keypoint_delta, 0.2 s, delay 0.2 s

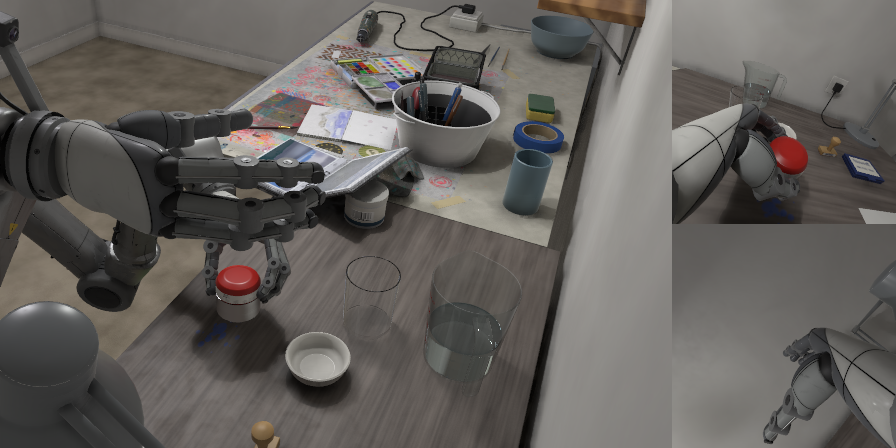R -35 234 417, 88 3 48, 48 -1 -88, 104, tips 9 -10 133, 25 112 135, 7 113 135, -11 113 131. L -94 601 662, -7 57 -82, -100 0 9, 56, tips 12 -13 134, 25 -84 135, 6 -86 135, -12 -82 131. Camera 1432, 4 59 81, 100 -7 0

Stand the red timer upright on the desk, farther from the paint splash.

R500500500500500500500500500 L504499532518500496489501502t501475496i499514498m500509498r500503499
